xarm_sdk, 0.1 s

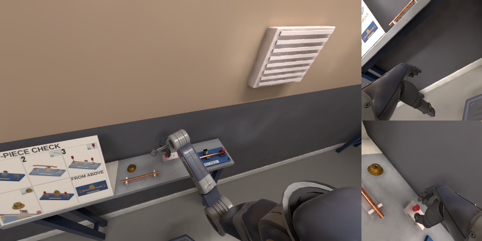R 522 -47 953, 0 0 -100, 95 32 0, 32, tips 15 23 124, 24 70 126, 7 70 125, -10 40 66, -22 39 59. L 169 172 697, 23 0 -97, -97 -8 -23, 96, tips 15 12 123, 21 -106 124, 4 -106 125, -13 -107 122, -28 -104 102. Base. Head -15 40. Camera 114 -22 1526, 74 -20 -64, -26 -97 0
right.set_servo_cartesian([521.5, -47.4, 953.5, -179.8, 0.1, 108.4])
right.set_gripper_position(280)
right.move_thumb(15.2, 23.4, 123.9)
right.move_index(24.1, 70.0, 125.8)
right.move_middle(6.5, 70.1, 125.2)
right.move_ring(-9.9, 40.5, 65.8)
right.move_little(-21.6, 39.2, 59.3)
left.set_servo_cartesian([169.1, 172.4, 697.3, -166.5, -0.9, -85.6])
left.set_gripper_position(850)
left.move_thumb(15.0, 12.0, 123.1)
left.move_index(21.1, -105.7, 124.2)
left.move_middle(4.0, -106.2, 125.3)
left.move_ring(-12.6, -106.9, 121.5)
left.move_little(-28.1, -104.4, 102.2)
base.move(0.0, 0.0, 0.0)
head.move(-15.1, 40.1)

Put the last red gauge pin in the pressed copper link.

right.set_servo_cartesian([521.3, -46.7, 936.4, -179.8, 0.1, 108.4])
right.set_gripper_position(278)
right.move_thumb(15.4, 24.0, 123.9)
right.move_middle(6.5, 70.5, 125.2)
right.move_ring(-9.9, 40.5, 65.7)
right.move_little(-21.4, 39.2, 59.3)
left.set_servo_cartesian([169.0, 172.4, 697.4, -166.4, -0.9, -85.6])
base.move(0.0, -0.1, 0.0)
